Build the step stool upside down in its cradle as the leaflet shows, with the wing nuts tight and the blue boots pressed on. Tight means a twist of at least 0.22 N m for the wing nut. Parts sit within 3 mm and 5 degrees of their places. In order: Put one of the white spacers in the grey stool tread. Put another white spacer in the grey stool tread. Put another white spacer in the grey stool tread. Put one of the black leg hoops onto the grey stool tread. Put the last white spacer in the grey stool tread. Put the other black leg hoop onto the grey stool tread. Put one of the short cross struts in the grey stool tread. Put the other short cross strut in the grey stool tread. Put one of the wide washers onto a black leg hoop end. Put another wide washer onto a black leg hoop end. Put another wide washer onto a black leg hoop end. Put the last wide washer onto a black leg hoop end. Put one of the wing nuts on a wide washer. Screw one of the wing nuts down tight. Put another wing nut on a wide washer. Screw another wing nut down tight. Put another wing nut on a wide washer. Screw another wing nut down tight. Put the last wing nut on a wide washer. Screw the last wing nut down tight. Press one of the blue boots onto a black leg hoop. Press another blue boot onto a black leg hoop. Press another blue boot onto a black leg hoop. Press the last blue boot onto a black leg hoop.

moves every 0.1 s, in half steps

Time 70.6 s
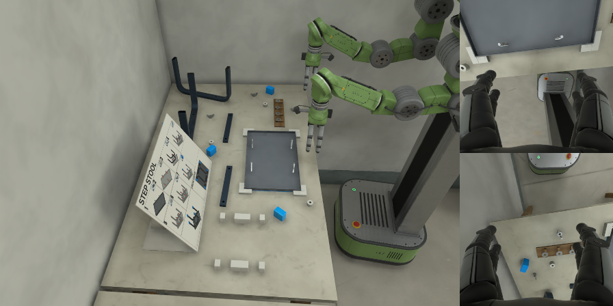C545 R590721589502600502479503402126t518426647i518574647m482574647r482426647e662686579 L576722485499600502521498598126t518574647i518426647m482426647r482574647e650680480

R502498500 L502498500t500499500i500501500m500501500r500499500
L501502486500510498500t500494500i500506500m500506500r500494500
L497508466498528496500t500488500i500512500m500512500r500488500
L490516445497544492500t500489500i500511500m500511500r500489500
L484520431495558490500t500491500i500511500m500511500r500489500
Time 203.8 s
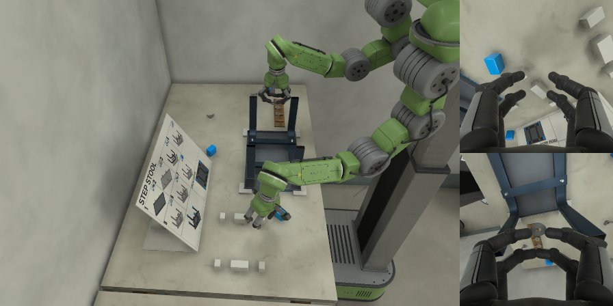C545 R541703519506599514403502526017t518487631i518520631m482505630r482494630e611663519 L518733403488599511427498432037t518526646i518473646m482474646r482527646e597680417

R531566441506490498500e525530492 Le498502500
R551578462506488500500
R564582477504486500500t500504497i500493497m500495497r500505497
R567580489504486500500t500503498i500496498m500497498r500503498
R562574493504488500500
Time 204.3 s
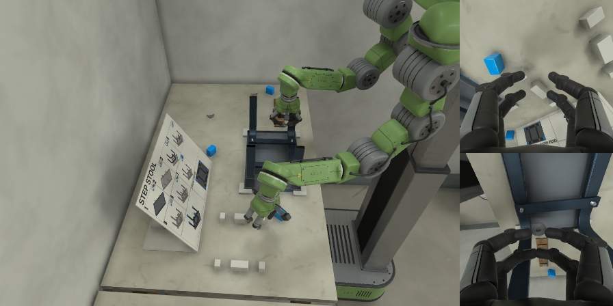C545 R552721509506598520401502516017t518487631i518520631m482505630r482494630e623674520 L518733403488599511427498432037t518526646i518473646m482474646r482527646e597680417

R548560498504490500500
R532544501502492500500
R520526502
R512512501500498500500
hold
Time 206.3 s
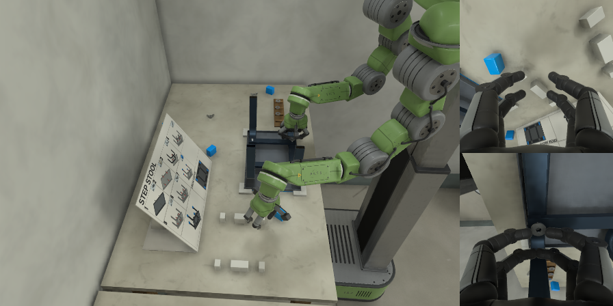C545 R561740509504597523400502509018t518487631i518520631m482506630r482493630e630681523 L518733403488599511427498432037t518526646i518473646m482474646r482527646e597680417

R502510498
R502510500
R502510502
R502508502
R502508502
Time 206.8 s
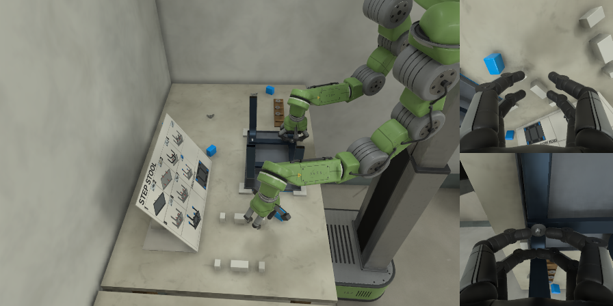C545 R561743509504597523400502509018t518487630i518520630m482506630r482493630e630682523 L518733403488599511427498432037t518526646i518473646m482474646r482527646e597680417

hold
R502498500i500495498m500496497r500505498
Rt500504498
hold
R502500502
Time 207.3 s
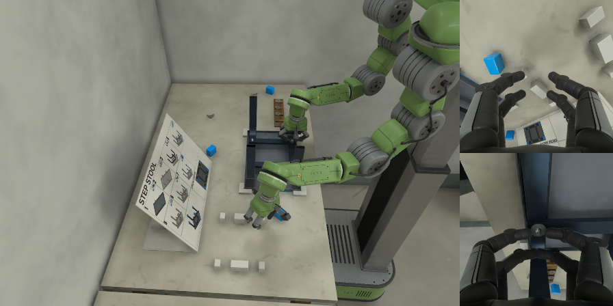C545 R561743509504597523400502509018t518487630i518520630m482506630r482494630e630682523 L518733403488599511427498432037t518526646i518473646m482474646r482527646e597680417

hold
hold
Rt500502499i500496499m500497499r500503499
R502502500t500501500i500499500m500499500r500501500
Rt500499500i500501500m500501500r500499500
R502498502t500498500i500502500r500499500
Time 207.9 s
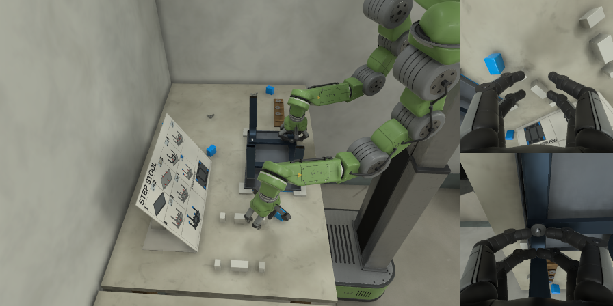C545 R561743509504597523400502509018t518486630i518521630m482507631r482493631e630682523 L518733403488599511427498432037t518526646i518473646m482474646r482527646e597680417

R500480502t500497500i500503500m500502499r500498499
R492458501502500500500t500496500i500504500m500505499r500495499
R474434500506502500500t500492500i500509500m500515500r500485500
R456420500508504499500t500493501m500515501r500486501
R442412499508502499500t500495500i500504500
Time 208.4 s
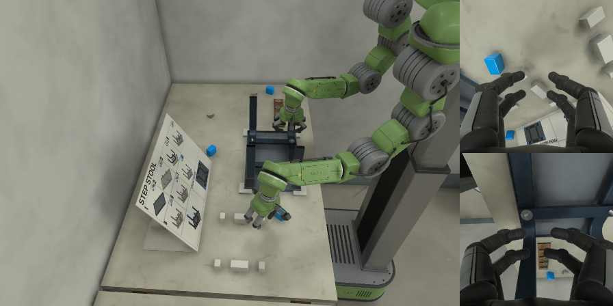C545 R554728509505596527401502510036t518477631i518529630m482521631r482480631e624678520 L518733403488599511427498432037t518526646i518473646m482474646r482527646e597680417

R438410499508498497500i500499500r500495500
R442408505506492498500i500497500
R451406516504488500500i500496500
R461408533502484502500i500496500
R468414551500482500500i500496500
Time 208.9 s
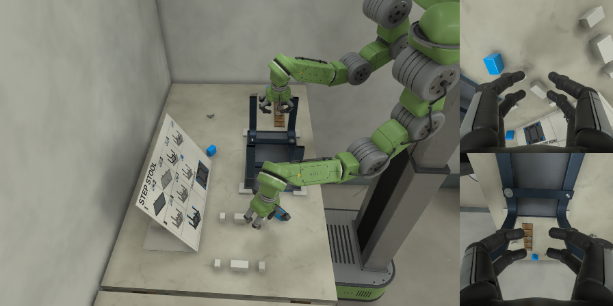C545 R540704514502595530400502500033t518476630i518525630m482524631r482476630e611665516 L518733403488599511427499432037t518526646i518473646m482474646r482527646e597680417

R480432572498484500500
R489450591496490500500i500499500e497486518
R492474601496502500500e494500521
R492498599494512500500e486510521 Le498500500
R491528593494518500500
